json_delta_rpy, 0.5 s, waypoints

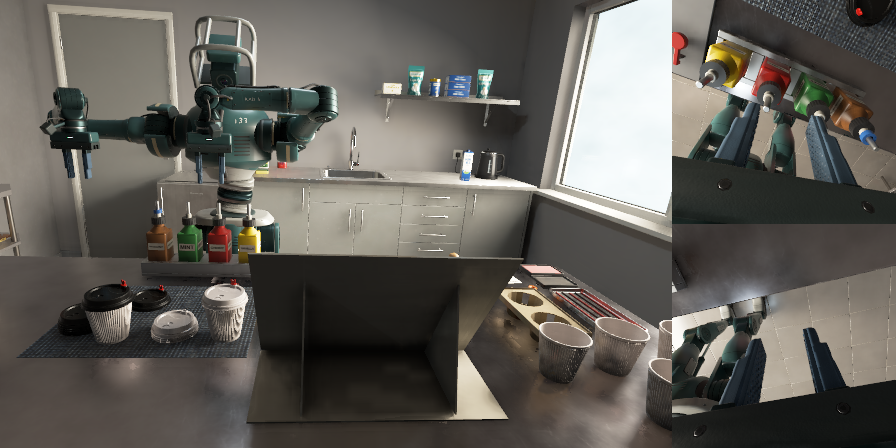R 278 -379 262, 0 0 -100, 1 -100 0, 36. L 391 24 282, 0 -1 -100, 17 -99 1, 44. Base. Camera 1457 290 467, -96 7 -27, 6 100 5

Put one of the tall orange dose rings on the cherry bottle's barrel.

{"right": {"position": {"x": 0.4, "y": 0.6, "z": 0.1}, "rotation": {"roll": 0.3, "pitch": -0.4, "yaw": -0.2}}, "left": {"position": {"x": 18.1, "y": 113.9, "z": -23.2}, "rotation": {"roll": 0.4, "pitch": 0.1, "yaw": 6.1}}, "base": {"forward": 0.0, "left": -0.3, "turn_left": 0.0}}
